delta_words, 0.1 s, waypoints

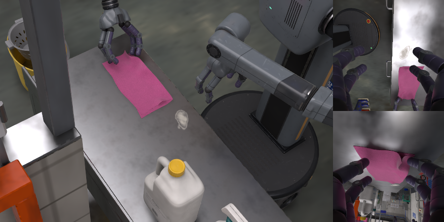R -47 1575 1332, 28 76 -59, 81 14 57, 78, tips 22 -48 176, 22 48 175, -22 49 176, -22 -49 176. L 272 1413 1082, 0 100 0, -83 0 -56, 99, tips 22 59 176, 22 -59 176, -22 -59 176, -22 59 176. Camera 2453, 6 82 57, 100 -7 0

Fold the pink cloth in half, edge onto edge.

R right 3 down 2 away 3 tipaway 0 close 25t500513498i500480498m500480497r500519497 L right 0 open 1t500500500i500500500m500501500r500500500
